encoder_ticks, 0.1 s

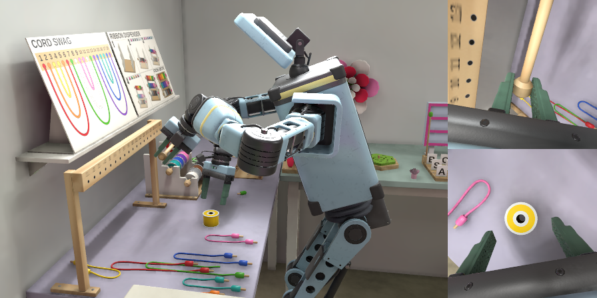R joints 102 -9 -98 94 -112 70 48, 357 193 90, 16 29 -94, 85 -52 -2, 82. L joints 112 76 -80 132 -116 75 -29, 485 330 279, 67 -2 -74, -74 -4 -67, 24. Torso joints 457. Base. Camera 42 1550 685, 19 -94 -29, -98 -19 -2
3206,1949,936,3113,770,2844,2594,82,3323,2915,1143,3550,726,2897,1715,24,457,0,0,2048

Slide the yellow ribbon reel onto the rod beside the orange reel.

3190,1930,917,3081,750,2828,2578,82,3322,2915,1143,3550,726,2895,1716,0,457,0,0,2048
